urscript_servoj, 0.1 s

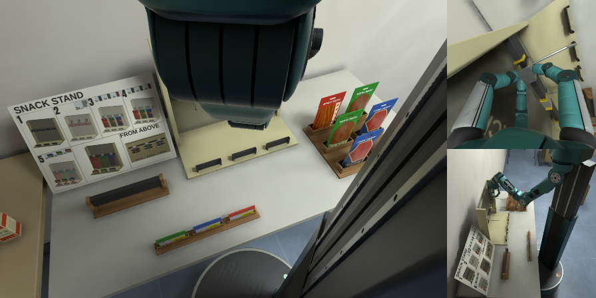R joints 72 32 90 -16 -76 -149, 231 -539 283, 13 -17 -98, 24 96 -13, 14, tips 0 -9 150, 27 15 152, -6 3 150. Torso joints 811. Base. Camera -7 175 765, 31 -54 -79, -89 -46 -3
servoj([1.2644, 0.5662, 1.5691, -0.2847, -1.3316, -2.5928])
rq_move(231)
set_thumb([0.000, -0.009, 0.150])
set_index([0.027, 0.015, 0.152])
set_middle([-0.006, 0.003, 0.150])
set_torso([0.811])
set_base([0.000, 0.000, 0.0000])

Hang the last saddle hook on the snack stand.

servoj([1.2502, 0.5577, 1.5750, -0.3150, -1.3246, -2.5798])
rq_move(255)
set_thumb([0.000, -0.006, 0.149])
set_index([0.017, 0.010, 0.149])
set_middle([-0.001, 0.000, 0.147])
set_base([0.000, 0.000, -0.0001])
